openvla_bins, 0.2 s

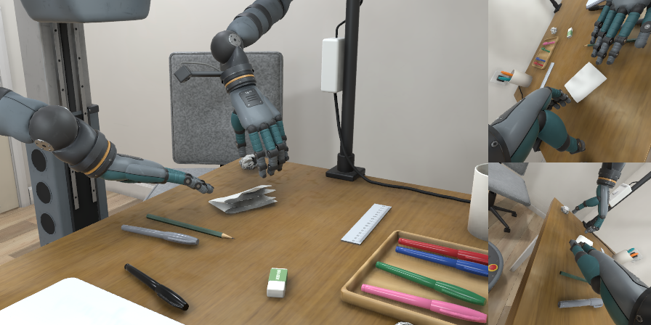R -148 95 836, 21 93 30, 77 -35 54, 30, tips 55 104 74, 27 144 97, 4 154 102, -18 145 98, -40 123 85. L 18 -4 989, 9 88 46, -45 -38 81, 81, tips 15 1 124, 21 -94 125, 4 -95 125, -12 -95 121, -28 -96 107. Camera 1085, -2 -95 -30

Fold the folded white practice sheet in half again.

127 128 128 128 128 129 79 128 128 128 128 128 128 128 128 128 128 128 128 128 128 128 128 128 128 128 128 128 215 128 128 128 128 128 128 128 128 128 128 128 128 128 128 128
